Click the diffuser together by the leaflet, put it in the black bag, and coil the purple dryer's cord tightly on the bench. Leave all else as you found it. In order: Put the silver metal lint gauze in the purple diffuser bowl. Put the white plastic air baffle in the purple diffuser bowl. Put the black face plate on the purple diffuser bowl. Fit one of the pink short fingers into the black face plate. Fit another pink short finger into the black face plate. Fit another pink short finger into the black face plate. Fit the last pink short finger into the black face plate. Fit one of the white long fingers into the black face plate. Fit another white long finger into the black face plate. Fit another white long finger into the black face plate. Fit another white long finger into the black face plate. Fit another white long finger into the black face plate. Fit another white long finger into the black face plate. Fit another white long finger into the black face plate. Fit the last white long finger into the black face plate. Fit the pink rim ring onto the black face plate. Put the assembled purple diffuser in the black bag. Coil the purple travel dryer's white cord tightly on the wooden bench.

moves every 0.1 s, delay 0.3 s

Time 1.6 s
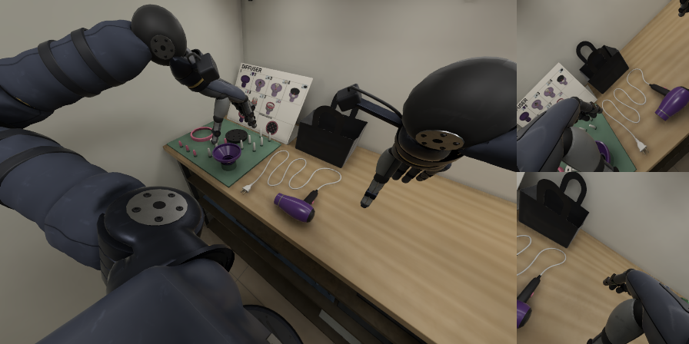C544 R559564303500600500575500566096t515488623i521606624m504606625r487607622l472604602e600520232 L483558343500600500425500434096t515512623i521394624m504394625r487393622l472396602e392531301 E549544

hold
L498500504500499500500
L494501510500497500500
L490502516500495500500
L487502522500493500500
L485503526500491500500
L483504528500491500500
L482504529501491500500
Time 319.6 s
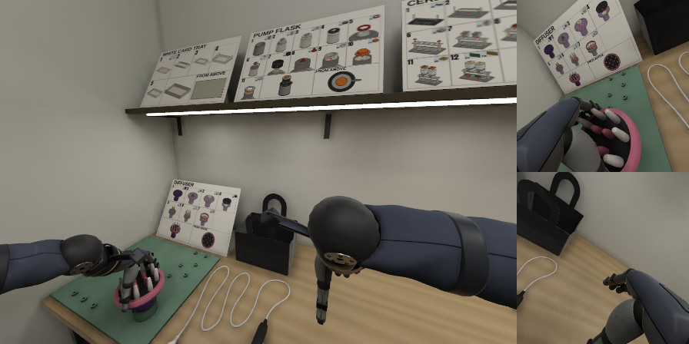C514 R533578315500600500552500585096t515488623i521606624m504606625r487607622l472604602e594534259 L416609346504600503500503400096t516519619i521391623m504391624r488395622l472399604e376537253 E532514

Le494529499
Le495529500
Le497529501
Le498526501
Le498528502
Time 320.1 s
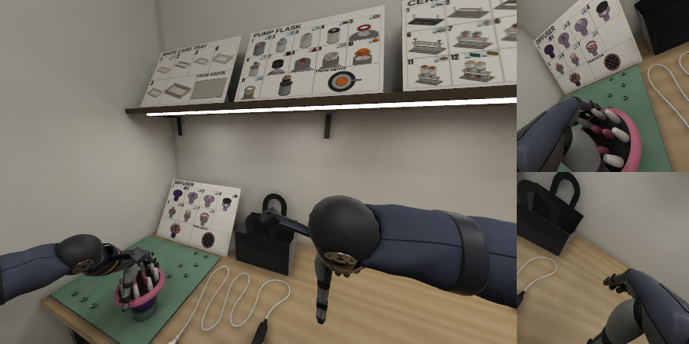C514 R533578315500600500552500585096t515488623i521606624m504606625r487607622l472604602e594534259 L416609346504600503500503400096t515519620i521391623m504391624r488395622l472399604e372553251 E532514

L501496500e499521502
L501491500e499505502
L500485499
L500476499
L501471500
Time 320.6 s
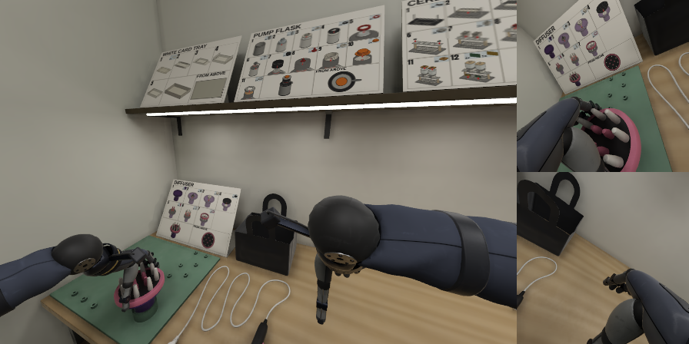C514 R533578315500600500552500585096t515488623i521606624m504606625r487607622l472604602e594534259 L416609346504600503500503400096t515519620i521391623m504391624r488395622l472399604e371568252 E532514

L502470502
L504470505500499500500e500499516
L507471508500496500500
L511473510500494500500
L514475512499493500500
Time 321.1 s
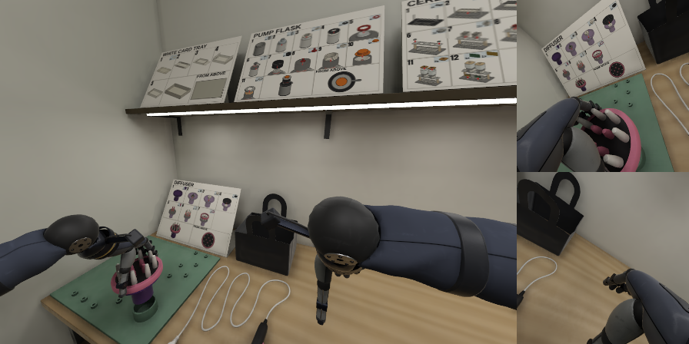C514 R533578315500600500552500585096t515488623i521606624m504606625r487607622l472604602e594534259 L417597347504600503500503400096t515519620i521391623m504391624r488395622l472399604e371566254 E532514

L516475513499492501500
L517475515500491501500t497492502i500509503m501505501r502503500
L517475517500491500500
L516477516500492500500
L516478515500492501500
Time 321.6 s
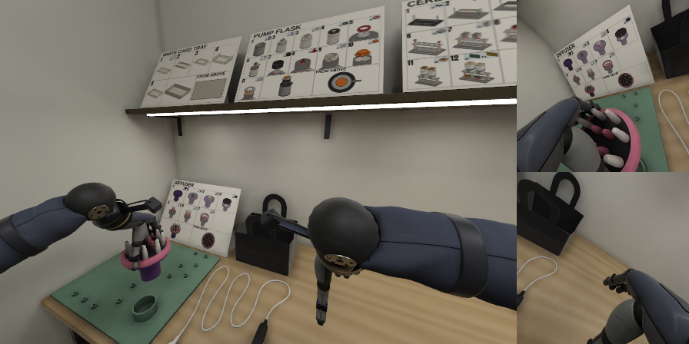C514 R533579315500600500552500585096t515488623i521606624m504606625r487607622l472604602e594534259 L423582352503600503511502401096t515519620i521391623m504391624r488395622l472399604e372563270 E532514

L518479514500491501500
L521481515500491500500r501505501
L524486515500492500500
L525490514500493501500
Re500500499 L523493512500493501500e523495528
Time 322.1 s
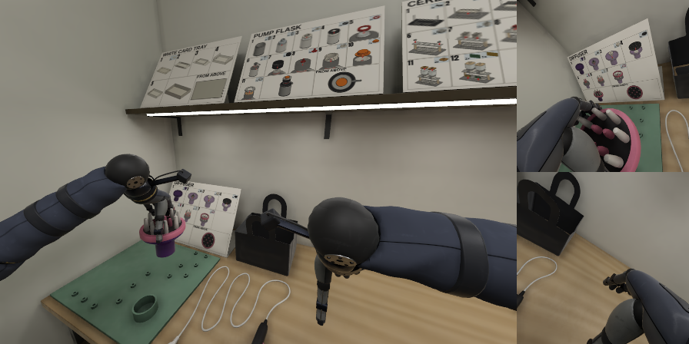C514 R533578315500600500552500585096t515488623i521606624m504606625r487607622l472604602e594534259 L432570361502600503527503404096t514518620i522391623m505390624r489394621l472399604e381563294 E532514

L521495510500494500500e516486516
L522493511501493500500e516479514
L525492513501493500500e520476516
L527493514500492501500t499492502r500505501e522475516
L527493515500492501500e524475516
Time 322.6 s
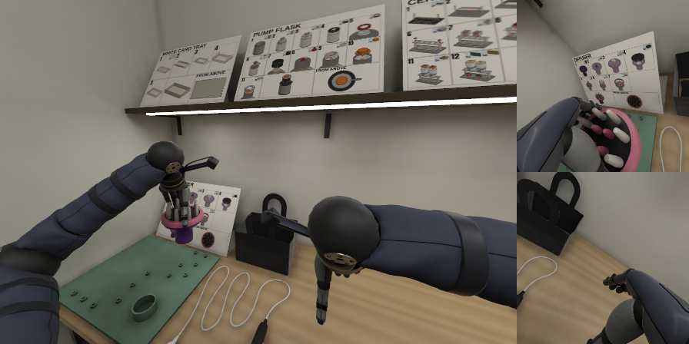C514 R533578315500600500552500585096t515488623i521606624m504606625r487607622l472604602e593534259 L444565368502600503540502408096t514518620i522391623m505391624r489394621l472399604e393561312 E532514

L527493515500491500500e526477515
L528494514500491500500e527476513
L528494515501492500500e528475510
L528494517501492500500e530474508
L525495519500492500500e532474507
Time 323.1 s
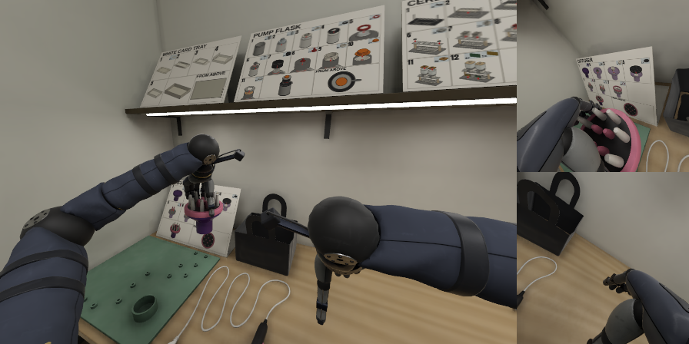C514 R533578315500600500552500585096t515488623i521606624m504606625r487607622l472604602e594534259 L458562376501600503554502416096t515518620i522391623m505391624r488394621l472399604e406548321 E532514

L523495521500492500500e533478507
L520496524500491500500e535486509
L519497526501491500500e536492510
L519498526501493500500e537495509
L519499526500496500500e537497508
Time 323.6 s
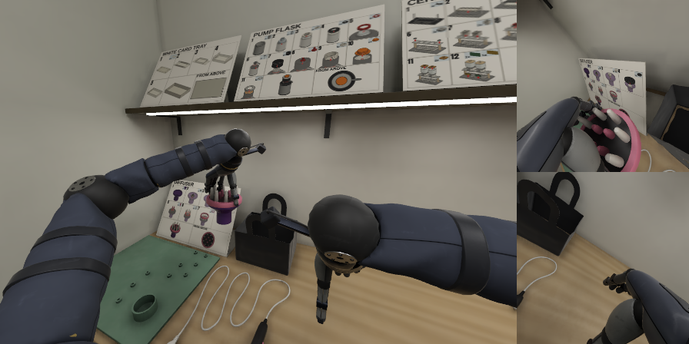C514 R533578315500600500552500585096t515488623i521606624m504606625r487607622l472604602e593533259 L472559386500600503567503425096t515518620i522392623m505391624r488394621l472399604e422534326 E532514

L519499526500498500500e537499507
L519500525e536500505
L519501524e538500503
L520500523e542501501
L522500519e544504500
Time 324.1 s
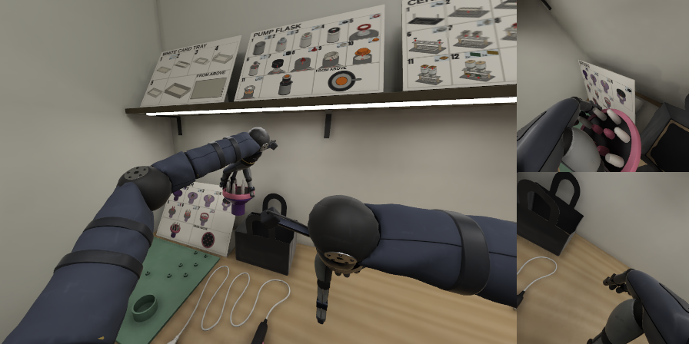C514 R533578315500600500552500585096t515488623i521606624m504606625r487607622l472604602e593533259 L482558401499600502575502433096t515518620i522392623m505391624r488394621l472399604e443532330 E532514

L524501512e541506498
L526503505e536506497
L529504499e532506495
L529506495e528506495
L526510493e521506496
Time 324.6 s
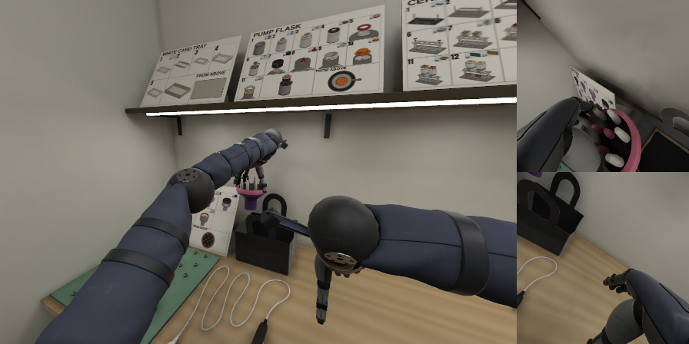C514 R533578315500600500552500585096t515488623i521606624m504606625r487607622l472604602e593534259 L494559412500600503575502433096t515518620i522392623m505391624r488394621l472399604e466534331 E532514

L521515493
L515520495
L509523497
L504524498500500500500i498508503m500506501
L501519499
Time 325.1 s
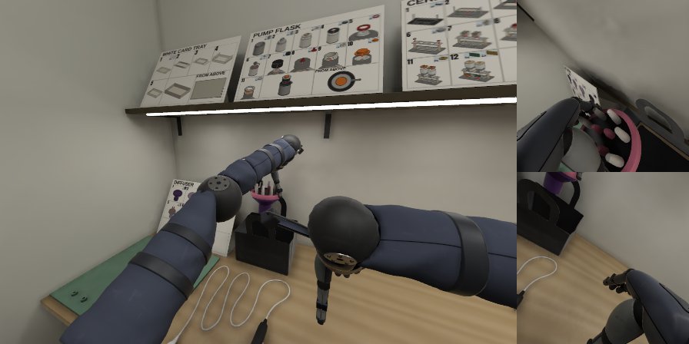C514 R533578315500600500552500585096t515488623i521606624m504606625r487607622l472604602e593534259 L508564410499600503575503433096t515518620i522392623m505391624r488394621l472399604e479537329 E532514

L501508499
hold
hold
hold
hold
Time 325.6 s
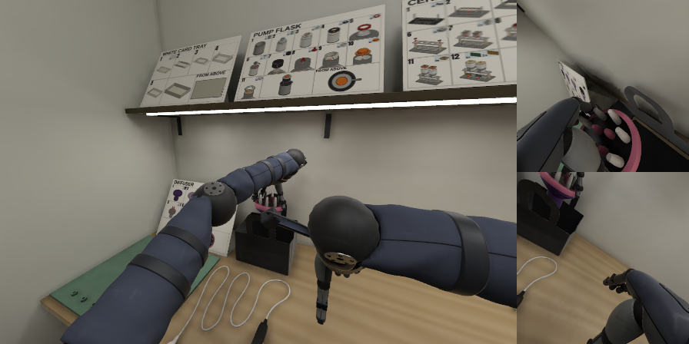C514 R533578315500600500552500585096t515488623i521606624m504606625r487607622l472604602e594534259 L511575409499600503575503433096t515518620i521392623m504391624r488395621l472399604e475541331 E532514

L499503500
L500506500
L500505500
hold
hold
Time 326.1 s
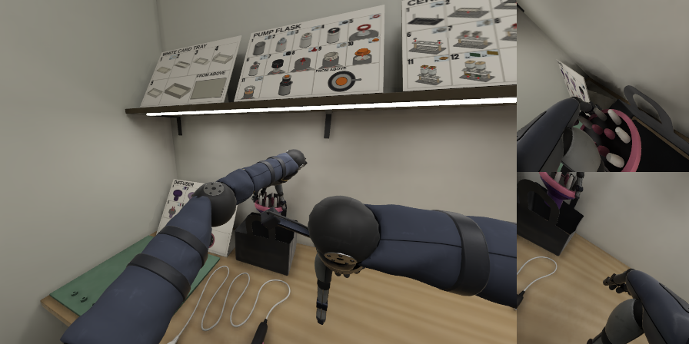C514 R533578315500600500552500585096t515488623i521606624m504606625r487607622l472604602e593534259 L511576409499600503574503433096t515518620i521392623m504391624r488395621l472399604e475541332 E532514

hold
hold
hold
L500498499
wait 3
L500504500
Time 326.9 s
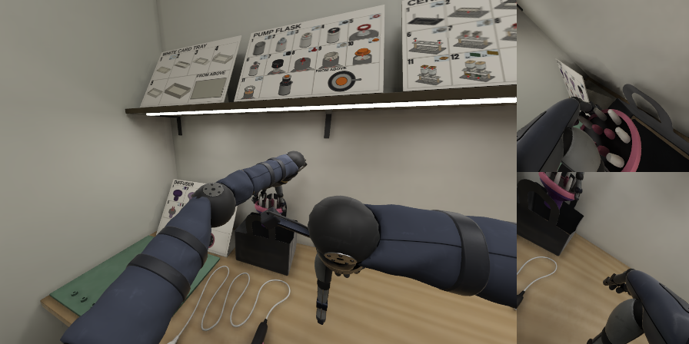C514 R533578315500600500552500585096t515488623i521606624m504606625r487607622l472604602e593534259 L511577409499600503575503433096t515519620i521392623m504391624r488395621l472399604e475542332 E532514

L500509500501500499500
L500514500502500498500
L499518501502500498500
L499521501502500498500
L499523501502499498500e490506504
L499521501
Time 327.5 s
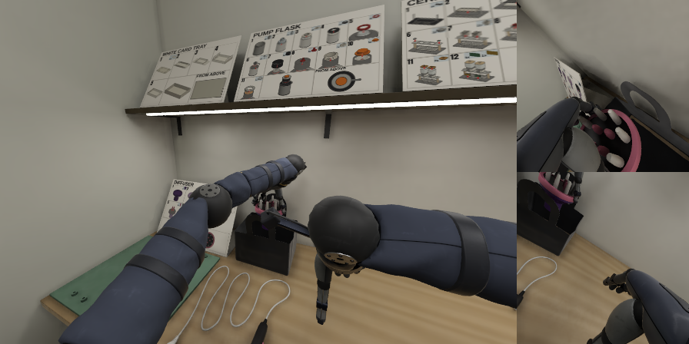C514 R533578315500600500552500585096t515488623i521606624m504606625r487607622l472604602e593534259 L511580409501600505575503433096t515519620i521392623m504391624r488395621l472399604e472543333 E532514

L499520501
L499520500
L499521500
L499522500
L499522500
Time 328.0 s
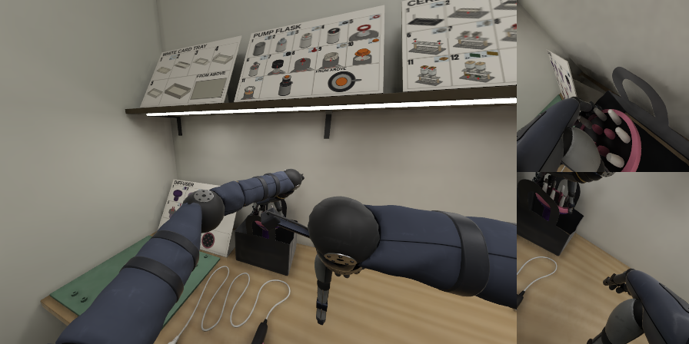C514 R533578315500600500552500585096t515488623i521606624m504606625r487607622l472604602e594534259 L510593410503600507575503434096t515519620i521392623m504391624r488395621l472399604e468547335 E532514

L500519499
L501515499
L501510499
L500507499
L500503500
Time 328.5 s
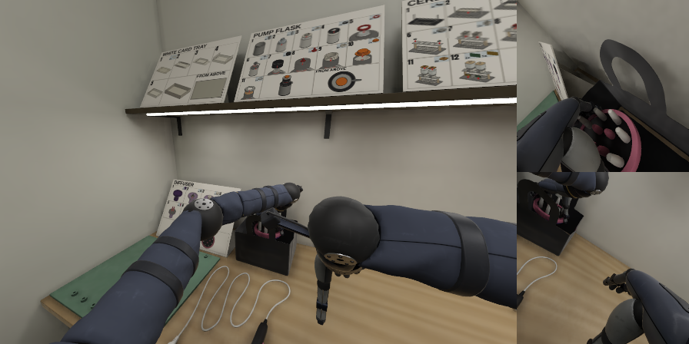C514 R533578315500600500552500585096t515488623i521606624m504606625r487607622l472604602e594534259 L510605410503600507575503434096t515519620i521392623m504391624r488395621l472399604e466553337 E532514

L500500500
Lt497492502i499507502
hold
hold
hold
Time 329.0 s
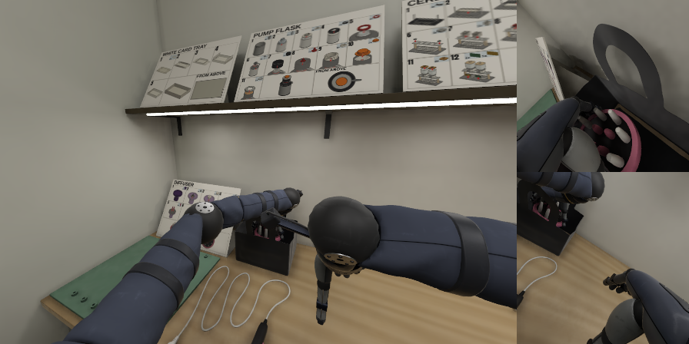C514 R533578315500600500552500585096t515488623i521606624m504606625r487607622l472604602e594534259 L510608410503600507575503434096t515519620i521392623m504391624r488395621l472399604e466555337 E532514

hold
L500501499
L500503499
L500505499
L500505500
L500505500
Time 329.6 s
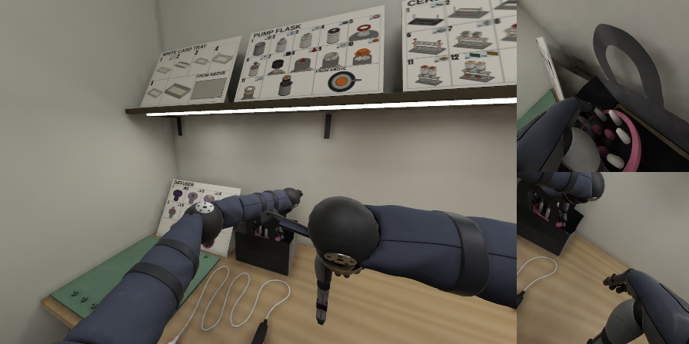C514 R533578315500600500552500585096t515488623i521606624m504606625r487607622l472604602e594534259 L510609410503600507575503434096t514519620i521393624m504391625r488395621l472399604e466555337 E532514

L500504500
L500504500e500499499
L500504500t499492502i499505502e501499499
L500504500
L501504499
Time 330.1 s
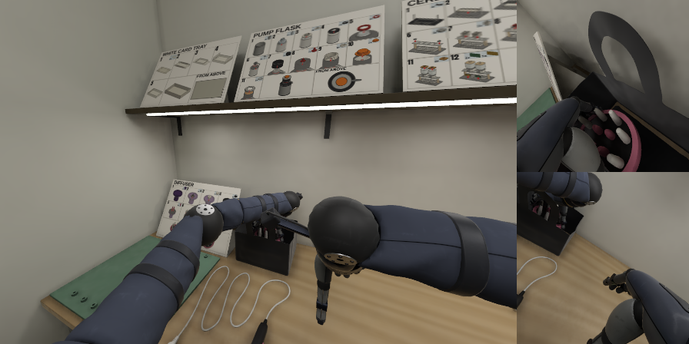C514 R533578315500600500552500585096t515488623i521606624m504606625r487607622l472604602e594534259 L510612410503600507575503434096t514519620i521393624m504391625r488395621l472399604e466557337 E532514

L500504499
L500504499
L500504500
L500499500
hold
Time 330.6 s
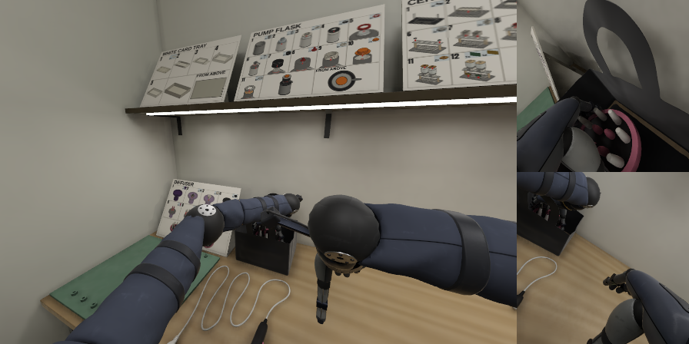C514 R533578315500600500552500585096t515488623i521606624m504606625r487607622l472604602e593533259 L510614410503600507575503434096t515519620i521392623m504391624r488395621l472399604e467557337 E532514

hold
hold
hold
hold
hold
